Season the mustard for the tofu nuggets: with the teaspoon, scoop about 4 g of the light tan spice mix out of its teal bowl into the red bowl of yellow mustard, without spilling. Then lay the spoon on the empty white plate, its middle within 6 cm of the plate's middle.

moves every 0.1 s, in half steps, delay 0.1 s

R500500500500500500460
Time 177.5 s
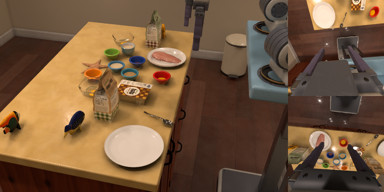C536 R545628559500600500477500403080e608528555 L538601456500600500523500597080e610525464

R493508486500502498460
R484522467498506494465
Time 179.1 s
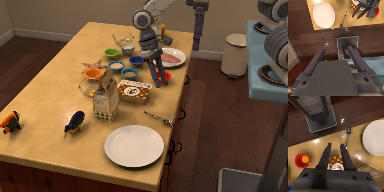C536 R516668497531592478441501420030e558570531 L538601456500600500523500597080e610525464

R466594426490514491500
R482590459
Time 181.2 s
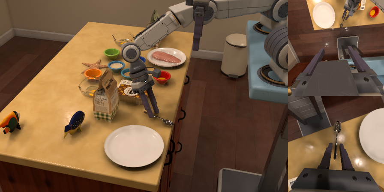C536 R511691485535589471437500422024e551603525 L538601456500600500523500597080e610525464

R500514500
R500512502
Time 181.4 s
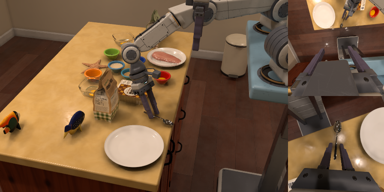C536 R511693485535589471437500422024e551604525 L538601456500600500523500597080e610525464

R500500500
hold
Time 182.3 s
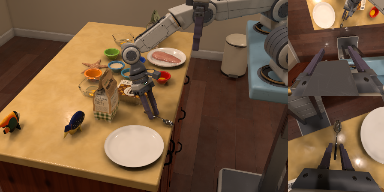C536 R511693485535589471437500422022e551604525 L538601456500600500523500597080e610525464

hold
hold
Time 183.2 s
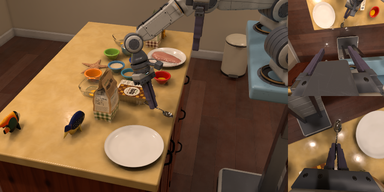C536 R510681487530592474435500424006e553591525 L538601456500600500523500597080e610525464

R467462604519532517500
R464474616521536517500
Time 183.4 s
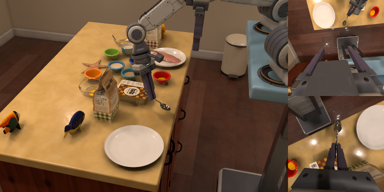C536 R508677494523594476429499429006e554582528 L538601456500600500523500597080e610525464

R462478622523538517500
R464480624523538515500
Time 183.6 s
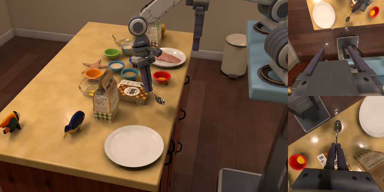C536 R505675503516597480422500437006e555576532 L538601456500600500523500597080e610525464

R462480622523538515500
R464480620525540513500
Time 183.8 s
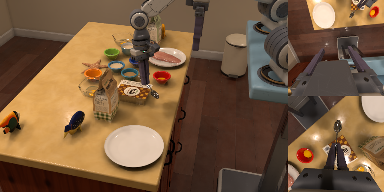C536 R502673514510598485416500446006e556572536 L538601456500600500523500597080e610525464

R464478622527540513500
R466478626527538511500
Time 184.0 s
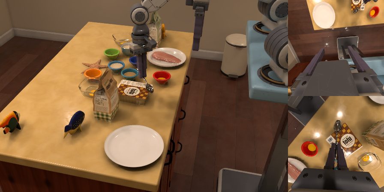C536 R499672524505599491410500456006e557569540 L538601456500600500523500597080e610525464

R468478628526538509500
R470480628526538509500
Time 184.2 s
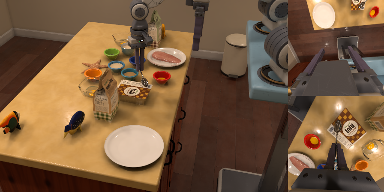C536 R496670534501600498406500467006e557567543 L538601456500600500523500597080e610525464

R470478624528540507500
R470478622528538505500
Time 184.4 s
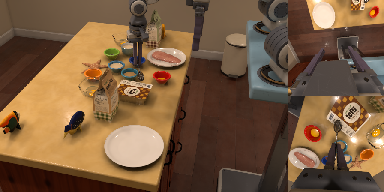C536 R493668545499600505403500477006e557567546 L538601456500600500523500597080e610525464

R470476620528538503500
R472480614526536503500
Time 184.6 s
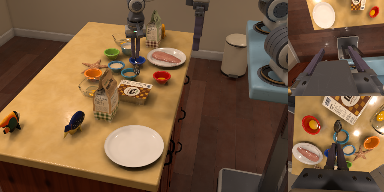C536 R491666555499599513401500488006e557567549 L538601456500600500523500597080e610525464

R478492591522530501500
R485506563514520501500
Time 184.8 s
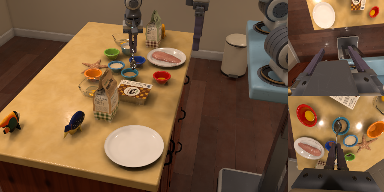C536 R488664564500598521400500499006e555570551 L538601456500600500523500597080e610525464

R492510532508510500500
R497506514
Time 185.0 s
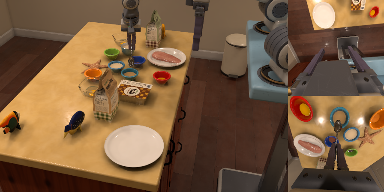C536 R487665569501597525400500505006e554573553 L538601456500600500523500597080e610525464

hold
hold
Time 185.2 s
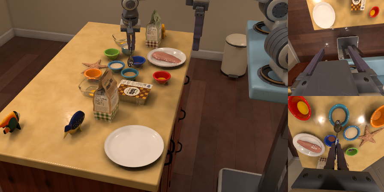C536 R487666570501597525400500505006e553574554 L538601456500600500523500597080e610525464

hold
R500502496508500500500
R498504492518500499500
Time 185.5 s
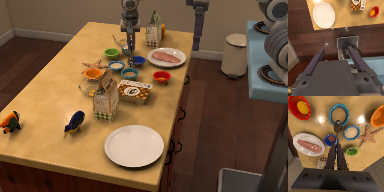C536 R487666570501597526400500505006e553574554 L538601456500600500523500597080e610525464

R497504486526500499500
R495504484532500498500
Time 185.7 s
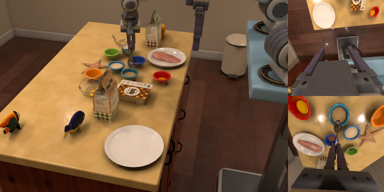C536 R487666570502596529400500505006e553575552 L538601456500600500523500597080e610525464

R495504486534500498500
R497508486534500498500
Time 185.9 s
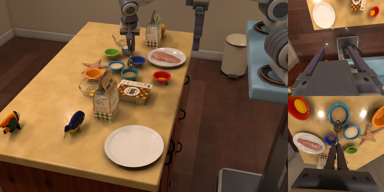C536 R487666569502593537400500505006e552577549 L538601456500600500523500597080e610525464

R497520488526500499500
R500532490
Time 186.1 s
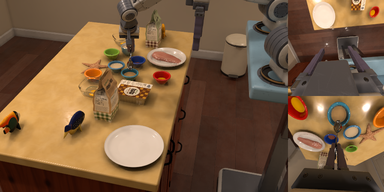C536 R486667567503589546400500505006e551580545 L538601456500600500523500597080e610525464

R500540494498500500500
R500542498482500503500
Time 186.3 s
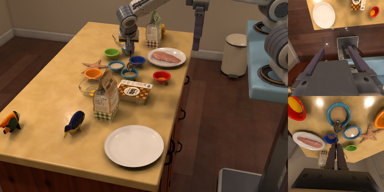C536 R486669567503586551400500506006e550583543 L538601456500600500523500597080e610525464

R500538502470500503500
R498534504464500504500
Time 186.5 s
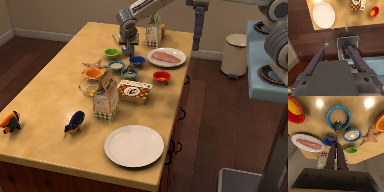C536 R486673566503587549400500506006e550585543 L538601456500600500523500597080e610525464

R500528506462500502500
R500524504462500502500
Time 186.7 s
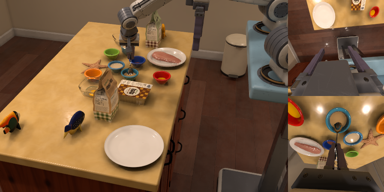C536 R486676566502592540400500506006e550583547 L538601456500600500523500597080e610525464

R500522504464500502500
R502520502464500502500
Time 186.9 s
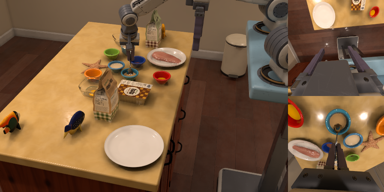C536 R486678567502596530400500506006e550582550 L538601456500600500523500597080e610525464

R502520502464500502500
R502516502462500502500
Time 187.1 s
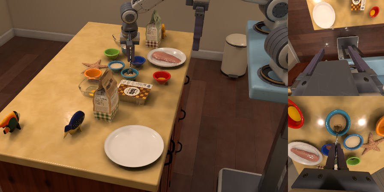C536 R486680567501598520400500506006e550582554 L538601456500600500523500597080e610525464

R500512500462500502500
R500508498462500502500
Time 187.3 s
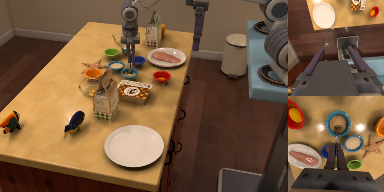C536 R486681567501600509400500506006e550582558 L538601456500600500523500597080e610525464

R500504498464500504500
R500500500464500504500
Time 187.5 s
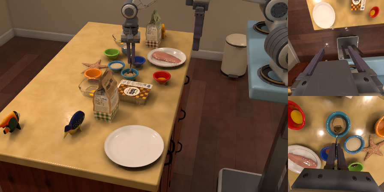C536 R486682567500600498400500506006e550583561 L538601456500600500523500597080e610525464

R498496500462500504500
R498492502462500502500
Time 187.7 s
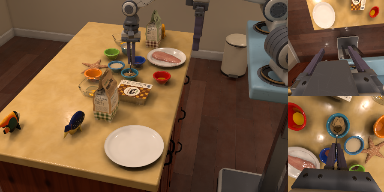C536 R487682567499599488400500506006e551583565 L538601456500600500523500597080e610525464

R498492504462500502500
R502494506464500502500
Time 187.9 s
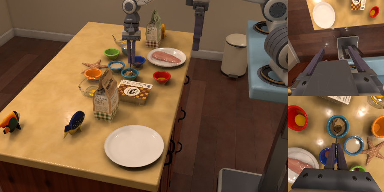C536 R486682567498597477400500506006e551585569 L538601456500600500523500597080e610525464

R508494504466500502500
R522496503470496501500
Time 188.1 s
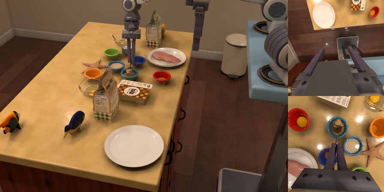C536 R486681568498594467400500506006e551587573 L538601456500600500523500597080e610525464

R546496498480492501500
R572496494490488500500
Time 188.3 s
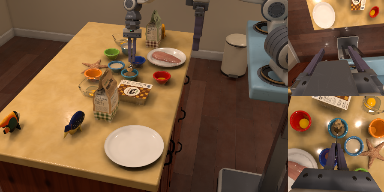C536 R487681568498591459400500505006e551589576 L538601456500600500523500597080e610525464

R590496490496486500500
R597496487498486500500
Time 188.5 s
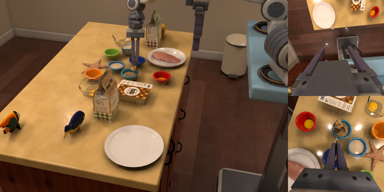C536 R492681568499589455400500502006e553585577 L538601456500600500523500597080e610525464

R599496487500486498500
R597496487500486498500
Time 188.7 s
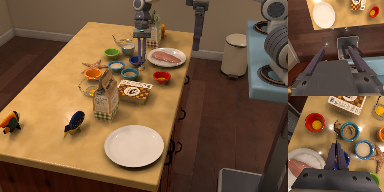C536 R500681566500589454400499498006e555578577 L538601456500600500523500597080e610525464

R589498488500486498500
R578500490500488500500
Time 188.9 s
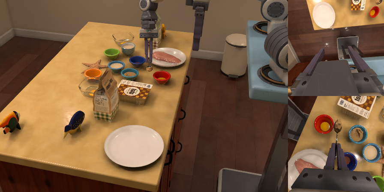C536 R508680565502589454400500494006e558573577 L538601456500600500523500597080e610525464

R552500493500490500500
R528500497
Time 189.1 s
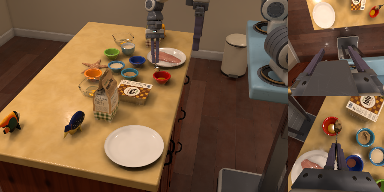C536 R515680565504589455400500491006e560569577 L538601456500600500523500597080e610525464

hold
hold
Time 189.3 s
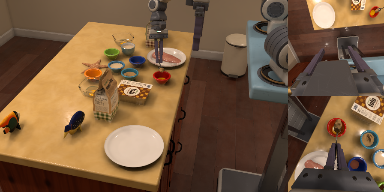C536 R519680564505589455401499488006e561567577 L538601456500600500523500597080e610525464

hold
hold
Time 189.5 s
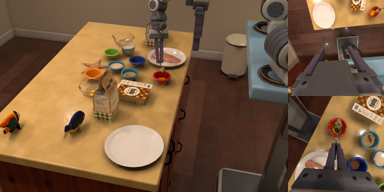C536 R519680564505589455401500488006e561567577 L538601456500600500523500597080e610525464

hold
R498496502508500502500
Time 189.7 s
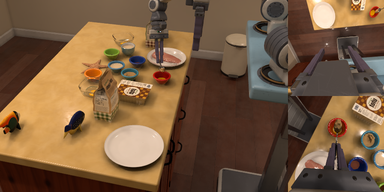C536 R519680564505589455401500488006e561567577 L538601456500600500523500597080e610525464

R498492504518500501500
R500488506532500502500
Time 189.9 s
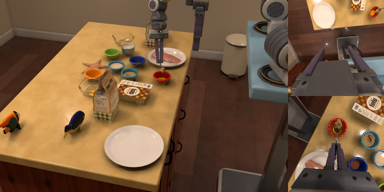C536 R519680564505589455401500488006e561567577 L538601456500600500523500597080e610525464

R500484506540500504500
R502482506544500506500
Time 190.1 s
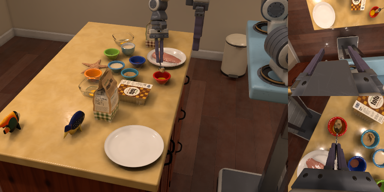C536 R519679565505593462401500488006e561565574 L538601456500600500523500597080e610525464

R502480502546500506500
R502478498546500506500
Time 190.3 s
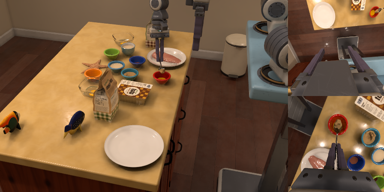C536 R519678565503597474401500488006e563560570 L538601456500600500523500597080e610525464

R500478494546500506500
R500476492546500506500
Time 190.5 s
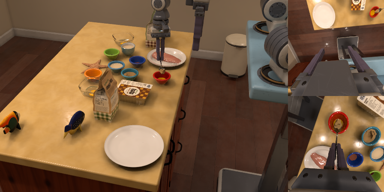C536 R519677565502599488401500488006e565557565 L538601456500600500523500597080e610525464

R500478490544500506500
R499478488544500506500
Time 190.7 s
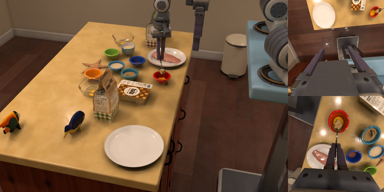C536 R519675565500600501401500488006e566554560 L538601456500600500523500597080e610525464

R501478486546502506500
R501478486546502506500
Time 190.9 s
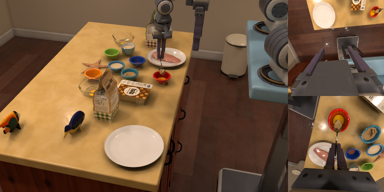C536 R519672563498599516401500488006e567553552 L538601456500600500523500597080e610525464

R501478484546500506500
R501478482546500506500
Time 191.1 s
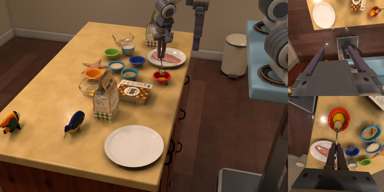C536 R520671562497596526401500488006e567552549 L538601456500600500523500597080e610525464

R503482480546500506500
R501484476546500506500
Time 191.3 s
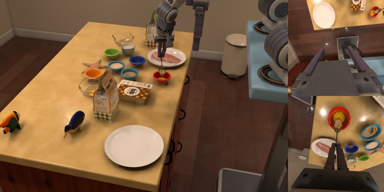C536 R520669561496592539401501488006e567553544 L538601456500600500523500597080e610525464

R501486476546500506500
R503486472546500506500
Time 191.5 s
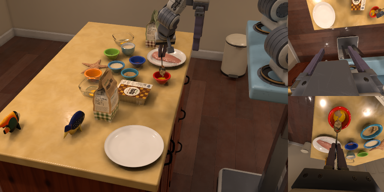C536 R520668559494586551401501488006e567555538 L538601456500600500523500597080e610525464

R505486470546500508500
R504488468546500508500
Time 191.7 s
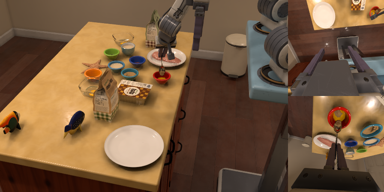C536 R520667557493579562401501488006e566558532 L538601456500600500523500597080e610525464

R502488468546500506500
R503492472540500504500
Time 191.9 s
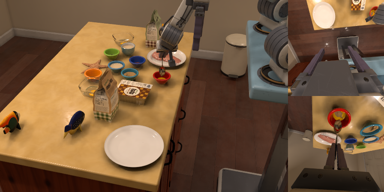C536 R520666554492569571401500488006e565562526 L538601456500600500523500597080e610525464

R505492476534500504500
R503496486522500503500
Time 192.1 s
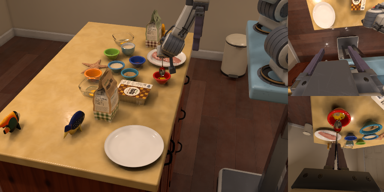C536 R521665552491560580401500488006e565567520 L538601456500600500523500597080e610525464

hold
hold
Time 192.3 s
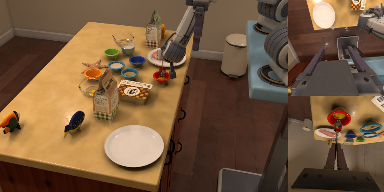C536 R521665550490553584401500488006e564571517 L538601456500600500523500597080e610525464

hold
hold
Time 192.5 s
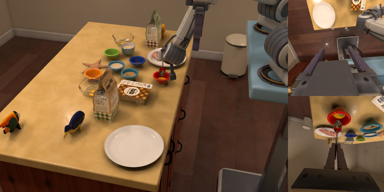C536 R521664550490552585401500488006e564572517 L538601456500600500523500597080e610525464

hold
hold
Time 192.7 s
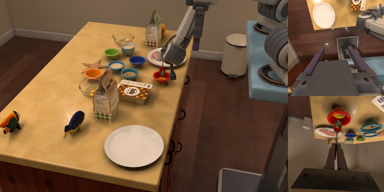C536 R521665550490552585401500488006e564572517 L538601456500600500523500597080e610525464

hold
hold
